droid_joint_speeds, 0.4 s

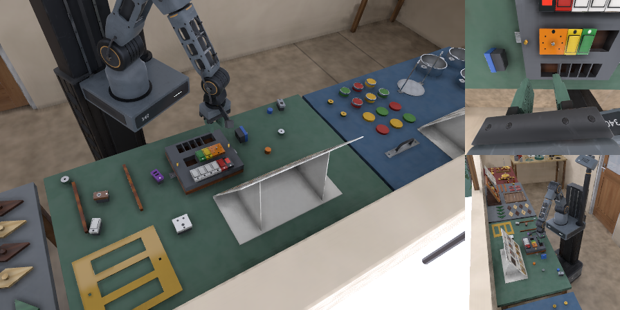R joints -11 23 127 0 30 26, 408 71 127, 1 0 -100, -25 -97 0, 36. Torso joints 568. Base. Camera 878 -543 919, -33 53 -78, 80 59 6

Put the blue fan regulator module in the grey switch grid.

[-0.05, 0.05, -0.21, 0.09, 0.34, -0.33, 0.29, 0.000, 0.000, 0.000, 0.000]
